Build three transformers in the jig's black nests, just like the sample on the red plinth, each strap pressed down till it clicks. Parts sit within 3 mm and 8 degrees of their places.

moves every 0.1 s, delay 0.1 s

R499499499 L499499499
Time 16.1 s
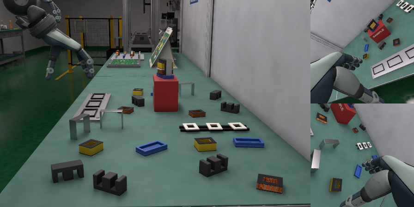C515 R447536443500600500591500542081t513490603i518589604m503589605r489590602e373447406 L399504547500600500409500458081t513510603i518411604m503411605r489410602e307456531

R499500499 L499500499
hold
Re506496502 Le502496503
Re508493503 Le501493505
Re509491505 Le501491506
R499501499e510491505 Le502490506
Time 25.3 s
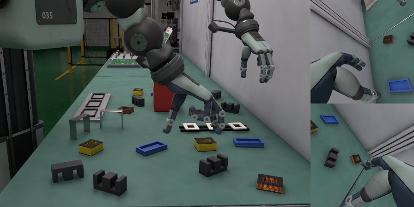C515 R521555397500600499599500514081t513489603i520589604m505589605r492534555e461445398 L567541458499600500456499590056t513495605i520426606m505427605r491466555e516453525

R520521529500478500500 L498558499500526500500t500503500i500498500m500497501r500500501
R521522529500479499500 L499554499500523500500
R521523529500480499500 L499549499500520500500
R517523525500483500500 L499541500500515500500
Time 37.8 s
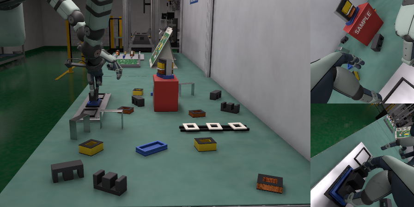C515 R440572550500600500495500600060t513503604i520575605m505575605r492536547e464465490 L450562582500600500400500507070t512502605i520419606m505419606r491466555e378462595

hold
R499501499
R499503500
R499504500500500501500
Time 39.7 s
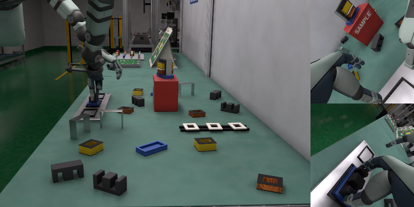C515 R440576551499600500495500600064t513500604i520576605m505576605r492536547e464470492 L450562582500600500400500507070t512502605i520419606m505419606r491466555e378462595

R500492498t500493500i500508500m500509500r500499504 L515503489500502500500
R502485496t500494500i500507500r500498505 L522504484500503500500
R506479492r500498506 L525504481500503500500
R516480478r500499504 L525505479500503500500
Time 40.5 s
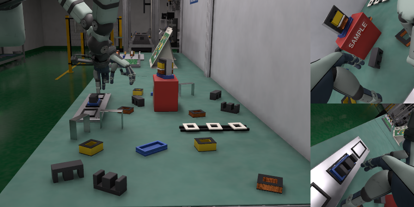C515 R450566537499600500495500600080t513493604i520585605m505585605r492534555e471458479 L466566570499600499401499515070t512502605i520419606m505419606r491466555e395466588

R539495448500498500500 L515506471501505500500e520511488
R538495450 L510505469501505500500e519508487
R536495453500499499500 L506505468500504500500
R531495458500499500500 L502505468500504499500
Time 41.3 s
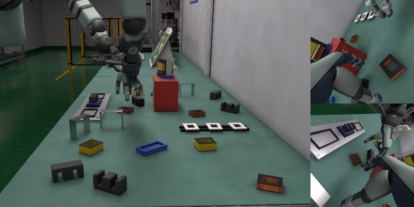C515 R479562501500600500491500600079t513494604i520585605m505585605r492534555e483453444 L474571545500600500404500527070t512502605i520419606m505419606r491466555e409471579

R502499496 L495514476500503500500
L497514485
L498512494
L499506499
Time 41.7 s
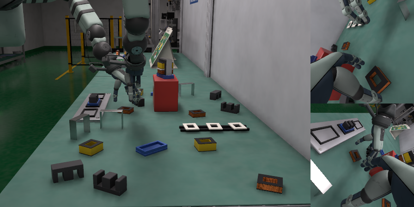C515 R481562498500600500491500600079t513494604i520585605m505585605r492534555e483452441 L473576535500600500405500531070t512502605i520419606m505419606r491466555e414475574

L498502500
hold
R498499499500499500500
hold
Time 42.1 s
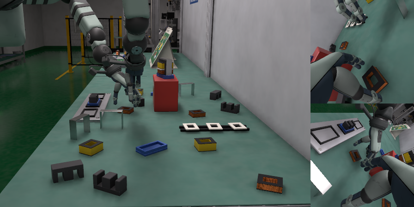C515 R481562499500600500491500600079t513494604i520585605m505585605r492534555e483452441 L473578534500600500405500531070t512502605i520419606m505419606r491466555e414476574

hold
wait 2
R499500501 L499500501
R499500502 L499500502
hold
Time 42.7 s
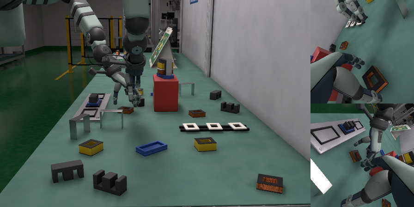C515 R481562499500600500490500600079t513494604i520585605m505585605r492534555e483452441 L473578535500600500405500531070t512502605i520419606m505419606r491466555e414477574

hold
R498499500
hold
R503500498t500501500i500499500m500498500 L499503499t501498500i500502500m500503500
R512503497 L499509499t501494500i500506500m500506500
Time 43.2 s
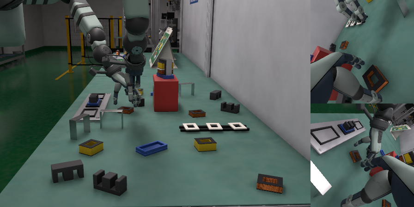C515 R481562499500600500490500600079t513494604i520585605m505585605r492534555e483452442 L473578535500600500405500531070t512502605i520419606m505419606r491466555e414477574

R520505495i500499500 L500513499t500491500i500509500m500509500
R524506493 L500511499t500490500i500510500m500510500
R525505493 L500506499t500490500i500510500m500511500
R525505492 L499502500t500490500i500509500m500505500
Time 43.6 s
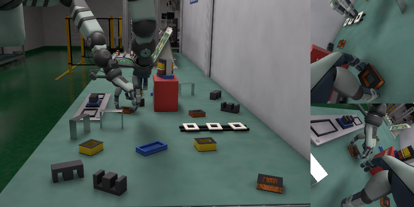C515 R488564497499600500490500600077t513495604i520584605m505584605r492534555e484455440 L473583535500600500405500531053t513494605i520428606m505428606r491466555e415480573

R525505492500499499500 Lt500503500i500501500
R525505492 Lt500493499i500502499m500504498r500500499
R525505493 Lt501484498i499507499m500508498r500500498
R525505493 Lt502476496i499511498m500511497
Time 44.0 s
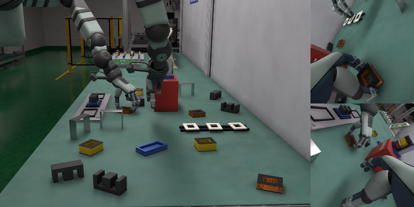C515 R499567494500600500489500599076t513495604i520584605m505584605r492534555e485459439 L473583535500600500405500531048t512492605i520432606m505432606r491466555e415481573

R525505493 L499496500r500500498
R526505493500499500500 L499492500t502476495i499513498m500513497r500500498
R526506493 L495487502500499500500r500500498
R526507492 L486481506500497500500r500500498
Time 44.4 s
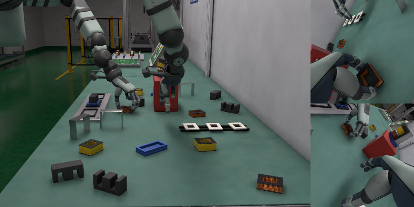C515 R511569491500600500489500599076t513495604i520584605m505584605r492534555e487464438 L473582535500600500405500531045t513490604i520433605m506433605r491466553e415480573

R525507493 L476476511500493499500r500500498e482481518
R524507494 L466473517500489500500
R523508495 L458472521500487500500r500499498
R521511495 L454472523500486500500
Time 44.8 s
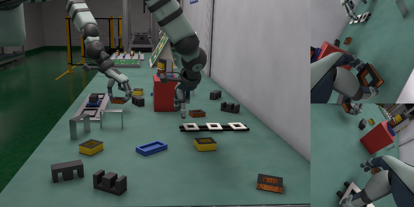C515 R522573488500600500488500599076t513495604i520584605m505584605r492534555e489472438 L465573539500600500402500521045t513490604i520433605m506433605r491466550e408472580

R515513496500499499500 L455476522500486500500
R507513497 L458483521500487500500r500499498
R501510499 L466496516500490500500
L477510510500494501500e485512512
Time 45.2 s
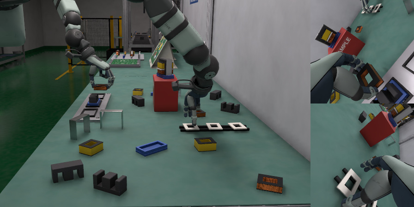C515 R529578486500600500487500599076t513495604i520584605m505584605r492534555e489482439 L446564548500600500400500502045t513490604i520433605m506433605r491465548e394462588

L488516505500497501500e496517507
L495514502
L499507500
L499503499
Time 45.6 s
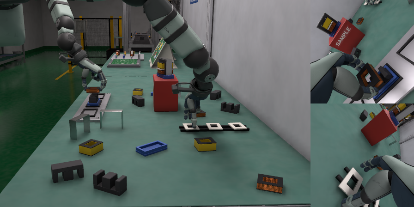C515 R529579487500600500487500599076t513495604i520584605m505584605r492534555e489483439 L440568551500600500400500496045t513490604i520433605m506433605r491464547e390467591

hold
hold
hold
hold
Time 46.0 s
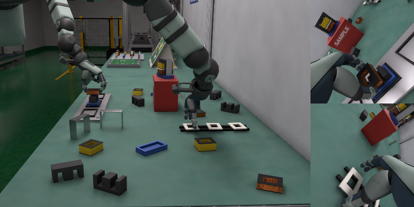C515 R529579486500600500487500599076t513495604i520584605m505584605r492534555e489483439 L440569550500600500400500496045t513490604i520433605m506433605r491464547e391468591

R499499500 L500501500499499500500
L499502499
L498503499
L498504499
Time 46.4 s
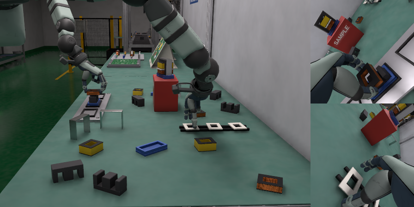C515 R529579487500600500487500599076t513495604i520584605m505584605r492534555e489483439 L440570550500600499400500495045t513490604i520433605m506433605r491464547e391468592

L499505500
L499505500
L499504500
L499504500500500499500
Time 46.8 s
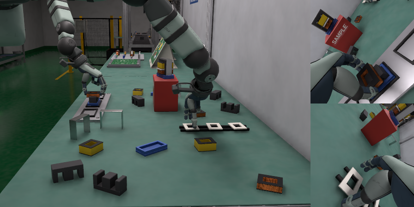C515 R529579487500600500487500599076t513495604i520584605m505584605r492534555e489483439 L440572550499600499400499495045t513490604i520433605m506433605r491464547e391470592

L498504500
L498505500
L499504500
L499504500
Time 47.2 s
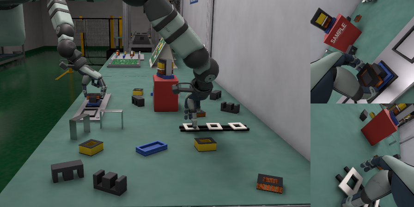C515 R529579487500600500487500599076t513495604i520584605m505584605r492534555e489483439 L440574550500600499400500495045t513490604i520433605m506433605r491464547e391473592

L499505500
L499504500
hold
hold
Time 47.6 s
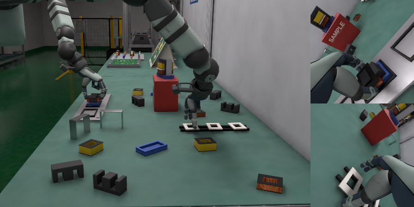C515 R529579487500600500487500599076t513495604i520584605m505584605r492534555e489483439 L440576550500600499400500495045t513490604i520433605m506433605r491464547e392474592

R498505500t500503500i500498500m500498500 L499500500t500482497i500509499m499509498
R498510500t500506500i500495500m500495500 Lt500494500i500503500m500503500
R498510500t500509500i500492500m500492500 Lt500501500i500499500m500499500
R499506500t500510500i500490500m501490500
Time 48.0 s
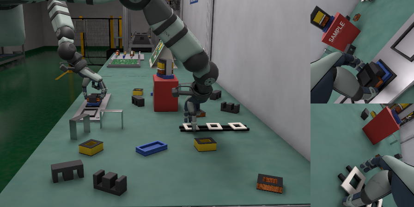C515 R529582487500600500487500599069t513499604i520580606m505580605r492534555e489486439 L440576551500600499400500495046t513491604i520433605m506433605r491464547e392475592

Rt500506500i500490500m501490500 L498499500i500499500m500499500
Rt500506500i500496500m500495500 L498497500t501500500i500499500m500499500
Rt500502500i500501500m499500500 L498495499t500502500i500497500m500497500
Rt500507500i500499500m500499500 L499493499t500506500i500493500m500493500r500501502
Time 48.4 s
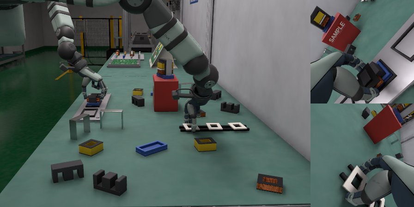C515 R529583487500600500487500599054t513505604i520572605m505572605r492534555e489488439 L440576551500600499400500495049t513493604i520431605m506431605r491464547e392474592

Rt500509500i500497500m500497500r500500497 L499486500t500508500i500491500m500491500r500501504
R499498500t500507500 L500480502500499500500t500505500i500494500m500494500r500502505
R498493500t500507500i500495500m500495499 L505478515500497500500r500501505
R497488501500501500500r500500498 L510482530500494500500r500500504
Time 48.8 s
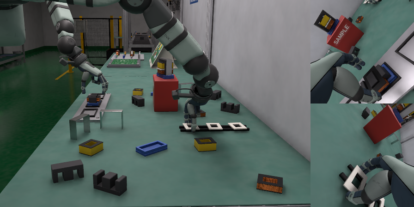C515 R529583487500600500487500599053t513507604i520572605m505573605r492534553e489487439 L441570551500600499400500494064t513499604i520423605m506423605r491466552e391469592

R488483505500506500500r500500498 L513493542500491500500e484494506
R477480509500512500500r500500498 L515504547500490500500r500500502
R463478514500518500500 L516511550500490500500
R453479518500524500500t500508500i499497500m500497500r500501498e494458494 L516512549501490500500
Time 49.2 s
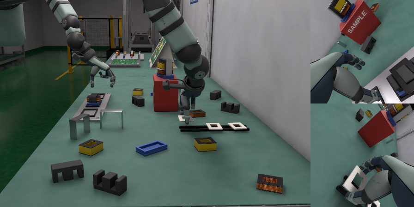C515 R523576489500600500499500600052t513507605i520572606m505572605r492534550e489477438 L447568569500600499402500482065t513500604i520423605m506423605r491466555e385466594

R445478520500528501500 L515513549501489500500
R441478519500530501500 L516513549500489500500
R446480517499527500500 L514512544500491500500
R454484515499522500500 L512510538501493500500
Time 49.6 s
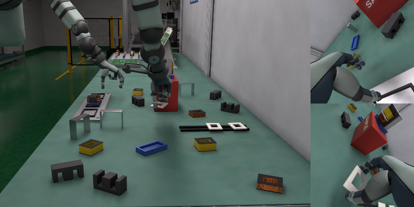C515 R501567497500600500539500592052t513507605i520572605m505572605r492535549e486460437 L454574590500600499406499467065t513500604i520423605m506423605r491466556e385470594

R466488512500515500500 L509507529501495499500
R476492508500510500500 L507504520500496499500
R486495504 L503501510
L501500503
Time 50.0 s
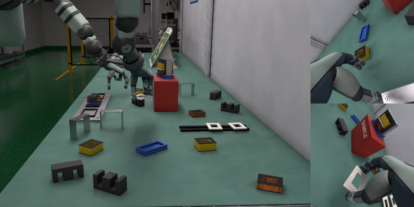C515 R488563502500600500557500582052t513507605i520572605m505572605r492535549e483454445 L457577601500600499408500460065t513500604i520423605m506423605r491466556e388474594

L499500499501500500500
L499499498
hold
hold
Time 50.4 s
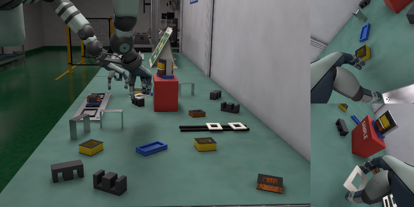C515 R488563502500600500557500582052t513507605i520572605m505572605r492535549e483453446 L457577601500600500408500460065t513500604i520423605m506423605r491466556e388474594

hold
R499499499501501500500 B500502498
B499509491
B498519481
R498499501 B497531469
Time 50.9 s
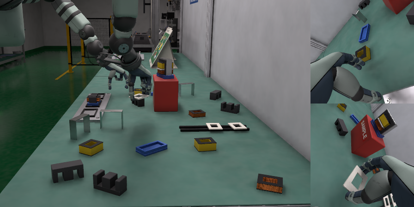C515 R487563501500600501559500581052t513507605i519572605m505572605r492535549e482453445 L458577601500600500408500462065t513500604i520423605m506423605r491466556e388474595

B497541459
B496549451
B496556445
B496560440
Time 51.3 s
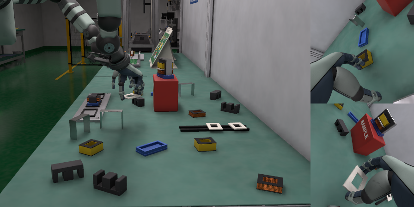C515 R479563502500600500568500573052t513507605i519572605m505572605r492535549e469453446 L463577604500600500404500474065t513500604i520423605m506423605r491466556e392474605

B496563436
L500500500 B496564435
B496562437
B497558442
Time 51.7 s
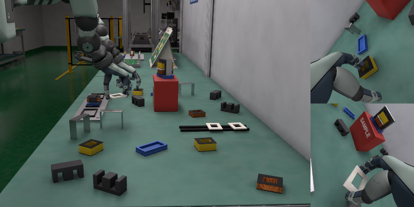C515 R468563503500600500581500559052t513507605i520572605m505572605r492535549e448453450 L471577607500600500400500492065t513500604i520423605m506423605r491466556e401475620

B497553447
B497546454
B497536463
B497526473
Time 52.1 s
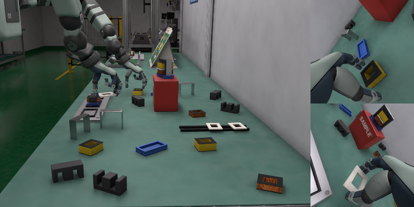C515 R459563507500600500588500547052t513507605i520572605m505572605r492535549e431453457 L477577609500600500400500507065t513500604i520423605m506423605r491466556e411475632

B498515485
hold
hold
hold
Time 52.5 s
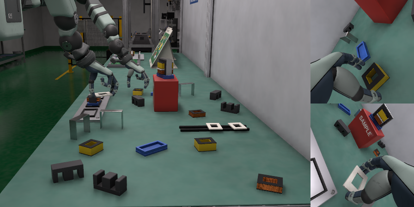C515 R457563507500600500590500543052t513507605i520572605m505572605r492535549e425453460 L479577609500600500401500511065t513500604i520423605m506423605r491466556e415474636

hold
hold
hold
hold
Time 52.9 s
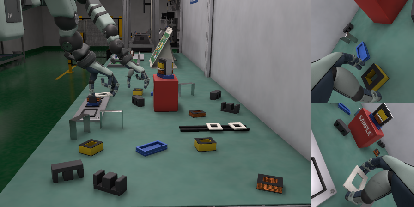C515 R457563507500600500590500543052t513507605i519572605m505572605r492535549e425453460 L479577608500600500401500510065t513500604i520423605m506423605r491466556e415474636

hold
hold
R496499507500501500500
R492499516500503500500
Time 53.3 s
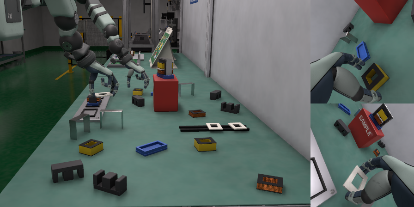C515 R457563507500600500590500543052t513507605i519572605m505572605r492535549e425453460 L479577608500600500401500510065t513500604i520423605m506423605r491466556e415474636

R488498527500506500500
R485497535500508500500
R483496545499511500500
R481497550499514500500
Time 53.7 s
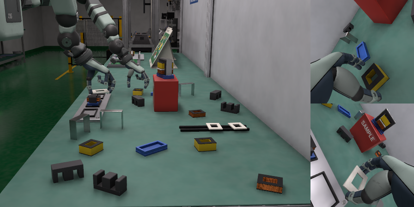C515 R452562519500600500594500535052t513507605i519572605m505572605r492535549e428452473 L479577608500600500401500510065t513500604i520423605m506423605r491466556e415474636

R480497554500515500500
R481498552500515499500e492510572
R483503546500513499500e494521554
R485510539500511500500e499532537
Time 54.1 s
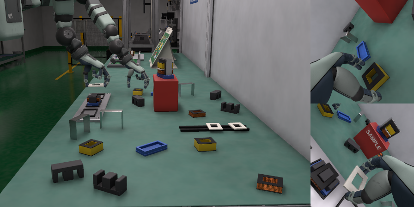C515 R444561541500600500599500515052t513507605i519572605m505572605r492535549e427453505 L479577609500600500401500510065t513500604i520423605m506423605r491466556e415474636

R490517524500508500500e504536520
R494520512500505500500t501507500i500496500m499496500r500501499e506535509
R497517503e506527501
R498511500500501499500e504517499
